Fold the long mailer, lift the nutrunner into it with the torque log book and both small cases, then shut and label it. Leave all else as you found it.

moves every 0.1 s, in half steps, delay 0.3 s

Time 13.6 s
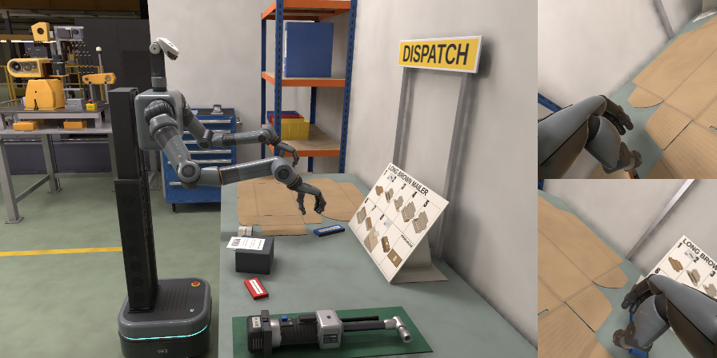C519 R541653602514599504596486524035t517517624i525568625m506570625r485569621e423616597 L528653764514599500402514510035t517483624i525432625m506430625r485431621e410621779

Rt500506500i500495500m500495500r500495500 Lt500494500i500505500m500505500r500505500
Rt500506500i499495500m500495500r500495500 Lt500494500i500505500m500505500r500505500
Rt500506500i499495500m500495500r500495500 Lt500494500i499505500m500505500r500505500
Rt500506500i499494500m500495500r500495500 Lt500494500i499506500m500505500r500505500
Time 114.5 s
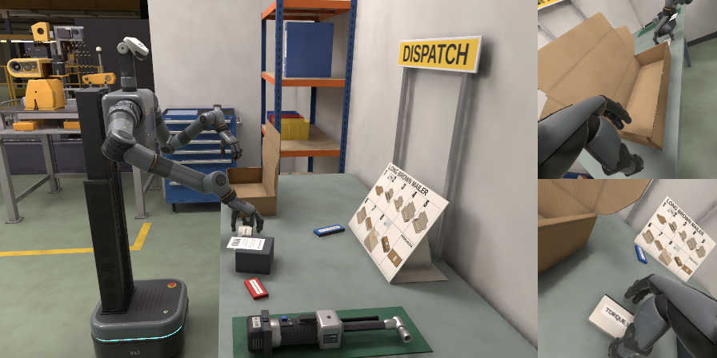C519 R476665581501600500600499500076t517501624i528593624m506595624r487540567e371580563 L446634732500600501422500562057t516490624i527416625m506416625r484416621e357629776

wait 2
Rt500505500i499494500m500495500
R500500500
Rt500506500i499494500m500495500
Rt500506500i499494500m500495500
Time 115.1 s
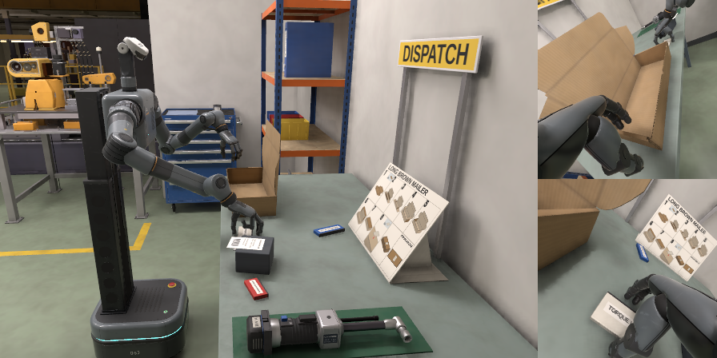C519 R477667581501600500600499500074t517502623i528592624m506593624r487540567e371582564 L446634732500600501422500562057t516490624i527416625m506416625r484416621e357629776

Rt500506500i499494500m500495500 L500500500
R500500500i499495500m500495500
Rt500506500i500495500m500495500
Ri500495500m500495500
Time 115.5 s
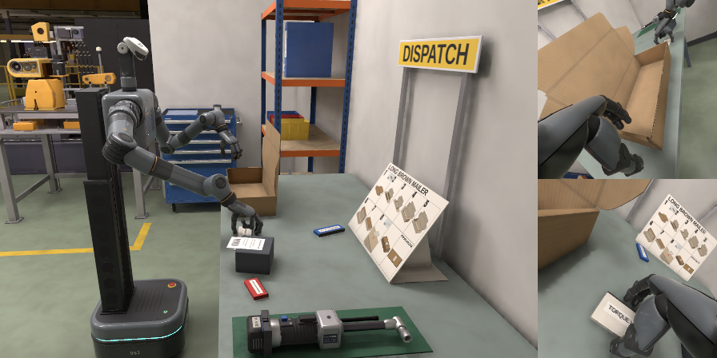C519 R476667581501600500600499500063t516506623i527584624m506587624r487540567e371582564 L446634732500600501422500562057t516490624i527416625m506416625r484416621e357629776

Rt501500500i500500501m500495500
Ri500501500m500495500
Rt501503500i500498500m500499500
Rt500510500i500496500m500499500r500500498
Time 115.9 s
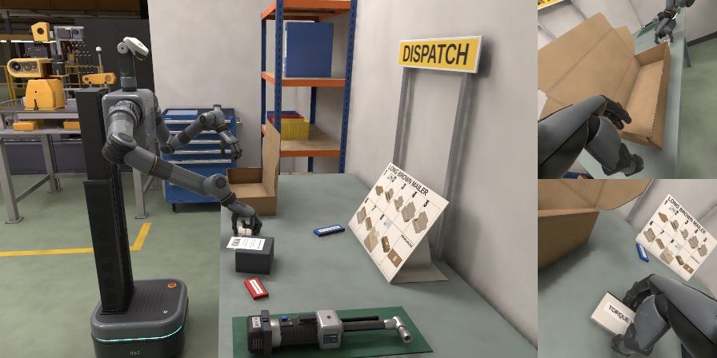C519 R476667581501600500600499500054t516510623i526579625m506581624r487540567e371582563 L446634732500600501422500562057t516490624i527416625m506416625r484416621e357629776

Rt500516499i500494499m500497499r500500497
Rt500516499i500494499m500495499
Ri499492499m500493499r500500497
Rr500500497
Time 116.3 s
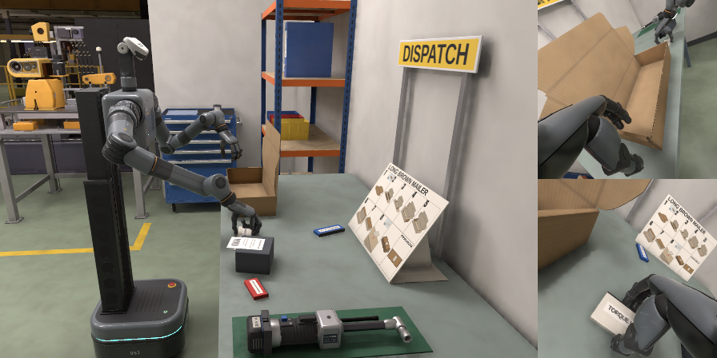C519 R476667581501600500600499500053t517510623i526579625m506579625r487540566e371582563 L446634732500600501422500562057t516490624i527416625m506416625r484416621e357629776

R502498499r500500497
R500484500t501515499r500500497
R500468500
R500450500r500501497
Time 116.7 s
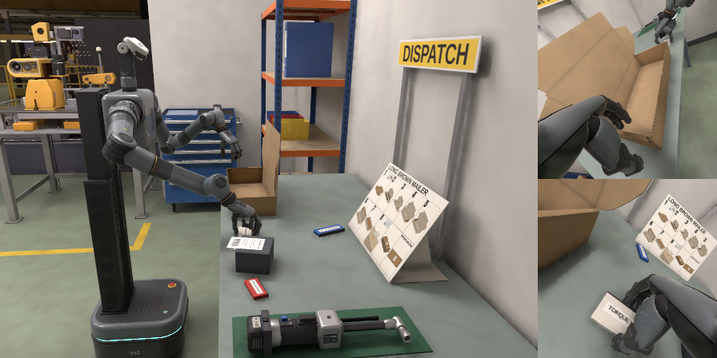C519 R476667582501600500600499500051t516511623i526578625m506579625r487540562e371582563 L446634732500600501422500562057t516490624i527416625m506416625r484416621e357629776

R499438503
R501440510
R504452518503500501500r500501498
R506464525504500501500
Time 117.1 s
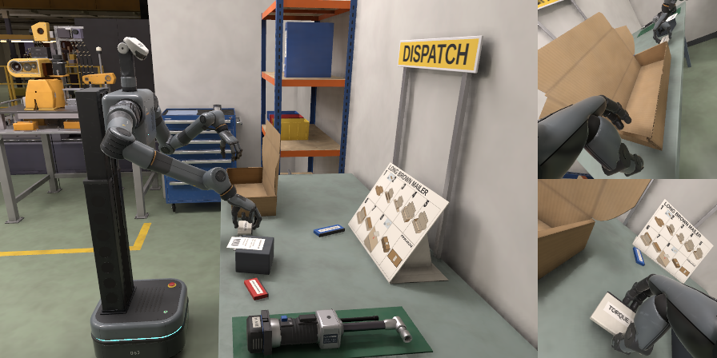C519 R476659581502600500600498500051t516511624i526578625m506579625r487541559e371577562 L446634732500600501422500562057t516490624i527416625m506416625r484416621e357629776

R504472532504498501500
R503476535504498501500
R503476535
R502478537503498501500
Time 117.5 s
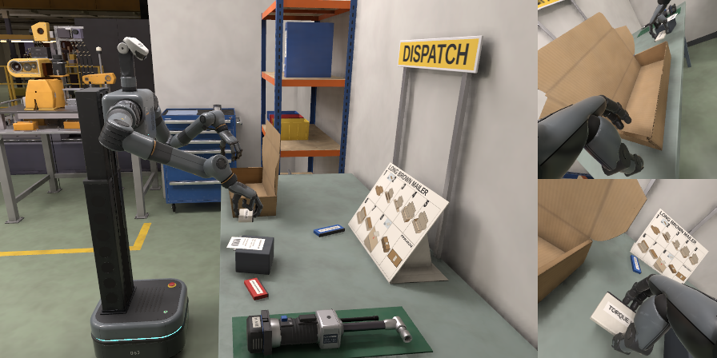C519 R477649586501600502600499500051t516511624i526578625m506579625r487542557e371570562 L446634732500600501422500562057t516490624i527416625m506416625r484416621e357629776

R502480537503498503500
R503480539503498501500
R502480537503498501500
R498482539503496501500
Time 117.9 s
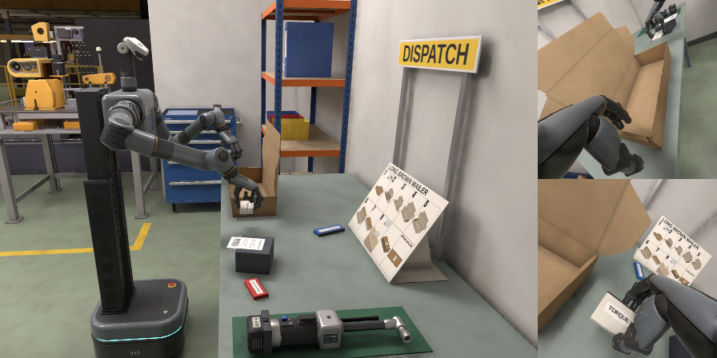C519 R478644594500600505600499501051t516511624i526578625m506579625r487542556e372569562 L446634732500600501422500562057t516490624i527416625m506416625r484416621e357629776

R498482539502496499500
R497484541
R497486541500496500500
R497488541
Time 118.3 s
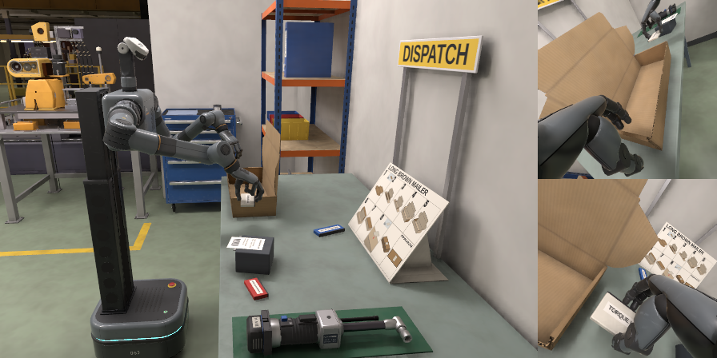C519 R478640603500600506600500503051t516511624i526578625m506579625r487542556e373570562 L446634732500600501422500562057t516490624i527416625m506416625r484416621e357629776

R497490541500496500500
R496490544500496500500e515508506
R497490543497496499500e515508506
R497492541497496499500
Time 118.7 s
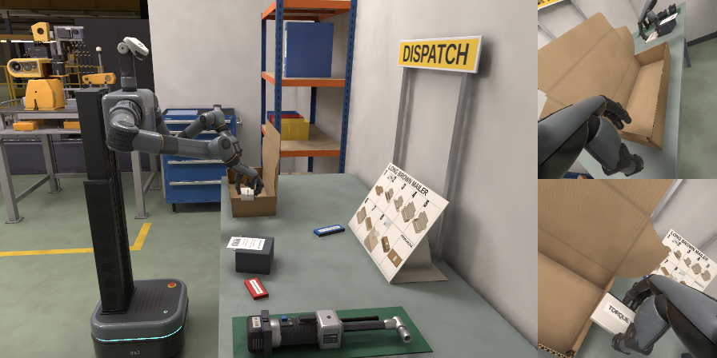C519 R477637612500600506600500506051t516511624i526578625m506579625r487542556e375572563 L446634732500600501422500562057t516490624i527416625m506416625r484416621e357629776

R497496543498496501500
R499498542498496501500
R500498544497496499500
R499500542497496499500
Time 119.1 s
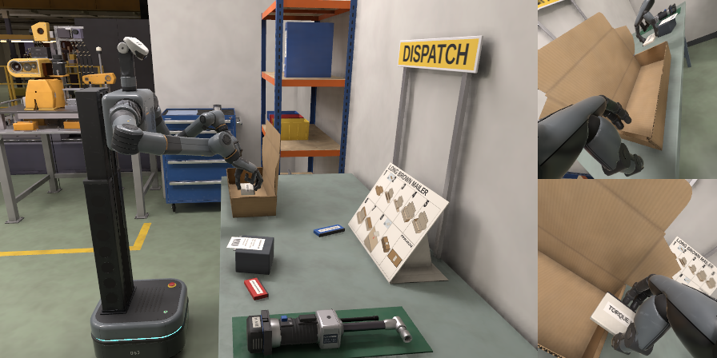C519 R477635621500600505600500509051t516511624i526578625m506579625r487542556e378574564 L446634732500600501422500562057t516490624i527416625m506416625r484416621e356629776

R499498542
R502500544499498498500
R504502543497496499500
R506502542
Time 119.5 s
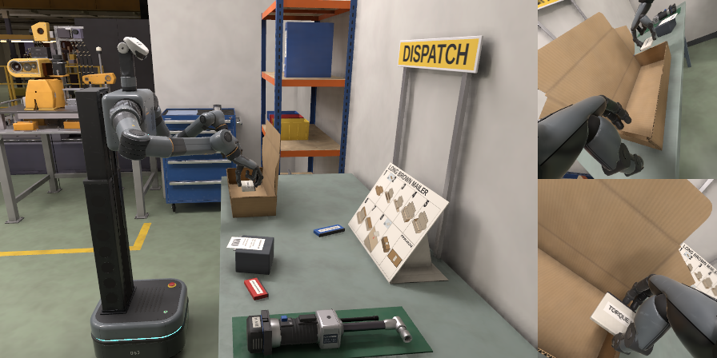C519 R477635631500600503599499511051t516511624i526578625m506579625r487542556e383579567 L446634732500600501422500562057t516490624i527416625m506416625r484416621e356629776

R508502544
R508504544
R508504542497498499500
R509502541
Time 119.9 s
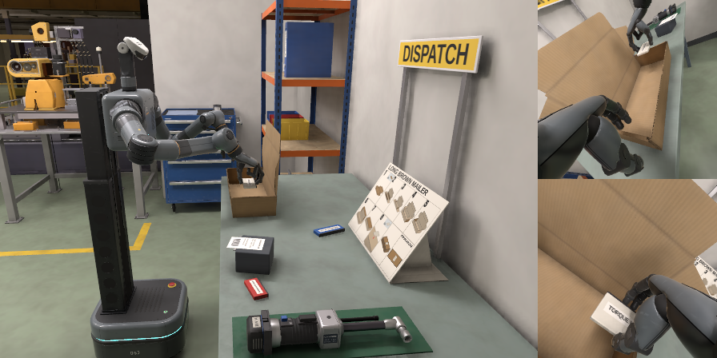C519 R478635640501600502599499513051t516511624i526578625m506579625r487542556e388585571 L446634732500600501422500562057t516490624i527416625m506416625r484416621e356629776

R509504541
R511504540
R513504538499500498500
R508502523t502515499m500493498r500501500
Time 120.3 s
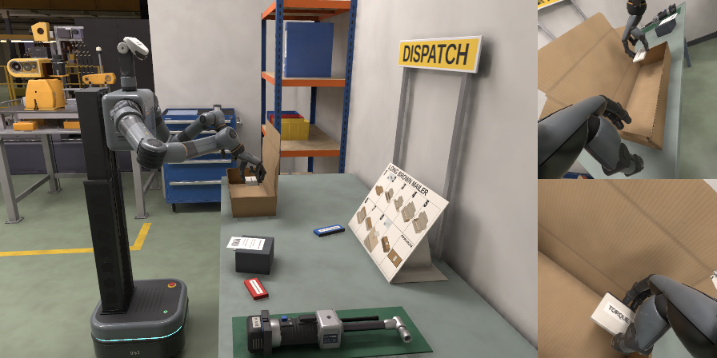C519 R480636650501600501599499514051t516511624i526578625m506579625r487542556e394590576 L446634732500600501422500562057t516490624i527416625m506416625r484416621e357629776

hold
hold
hold
hold
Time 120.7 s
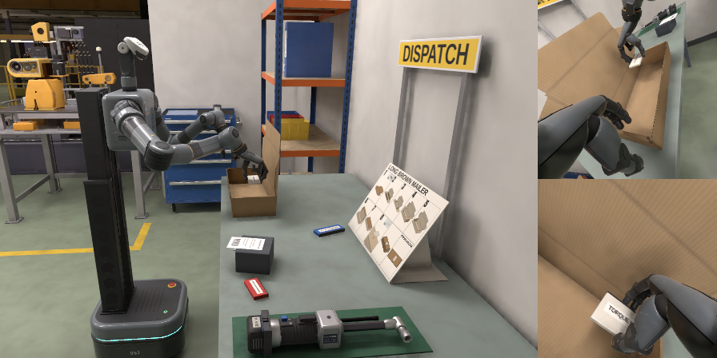C519 R482637656502600500599498514051t516511624i526578625m506579625r486543556e399593582 L446634732500600501422500562057t516490624i527416625m506416625r484416621e356629776

R509522501e506502506
R518546503500502500500
R517558501
R511564501
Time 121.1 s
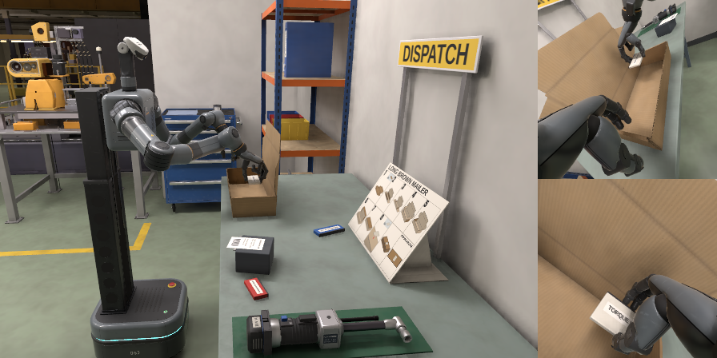C519 R482637656502600501599498514051t517511624i526578625m506578624r486543556e399593582 L446634732500600501422500562057t516490624i527416625m506416625r484416621e356629776

R504568501
R500566500
R498558501
R500548500
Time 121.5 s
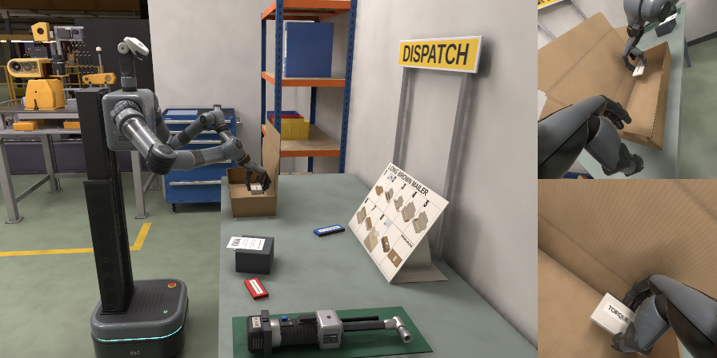C519 R486651656501600501599498513051t517511624i526578625m506578624r486543556e399597585 L446634732500600501422500562057t516490624i527416625m506416625r484416621e357629776

R498540501
R500530500
R500514500
hold
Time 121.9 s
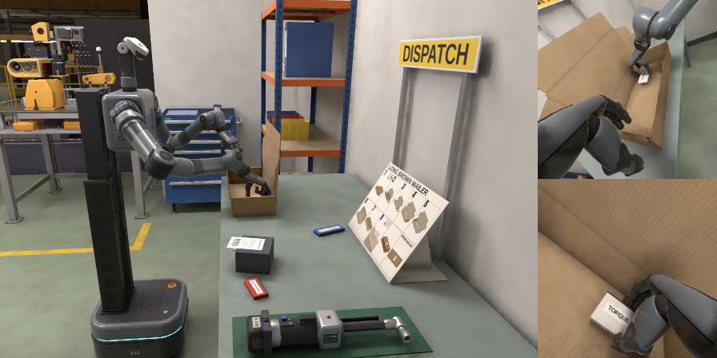C519 R485663656501600500599498513051t517511624i526578625m506578624r486543556e398603588 L446634732500600501422500562057t516490624i527416625m506416625r484416621e357629776

hold
hold
Rt500508500i500496500m500497500
Rt500501500i500499500m500499500
R500502500t500499500i500501500m500501500
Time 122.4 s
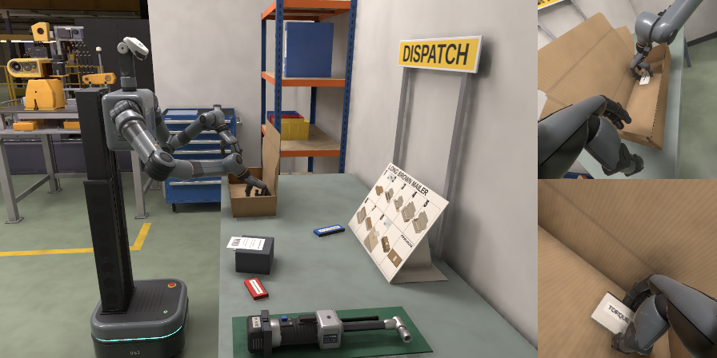C519 R485666656502600501599498513051t517511624i526578625m506578624r486543556e397605589 L446634732500600501422500562057t516490624i527416625m506416625r484416621e357629776

Rt500498500i500502500m500502500
Rt500498500i500502500m500502500
Rt500497500i500503500m500503500
Rt500492500i501508500m500508500r500499504
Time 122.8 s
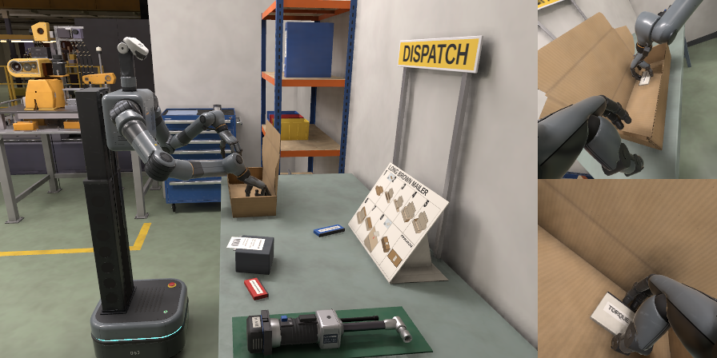C519 R485666656502600501599498513055t516509624i527580625m506580625r486543556e397605589 L446634732500600501422500562057t516490624i527416625m506416625r484416621e357629776

Rt500491500r500498506
Rm500506500r500497507
R500500500500500500500t501495499m500505499r500499506
Rt501500500m500503500r500499505
Rm500499500
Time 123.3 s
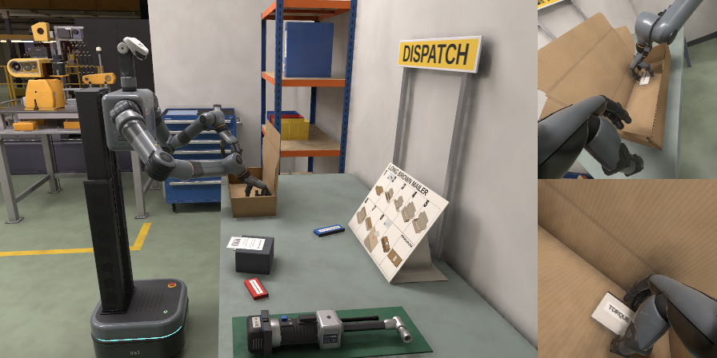C519 R485666656501600501599498513066t516504624i527587625m506585625r487542560e397605589 L446634732500600501422500562057t516490624i527416625m506416625r484416621e357629776

R500486500t500508501i500497500m500496500r500500499e504488494
R498462501t500512501i500494500m500494500r500500497
R496436499t500513500i500494500m500495499
R491416499t500498499i500503500m500504500r500500502
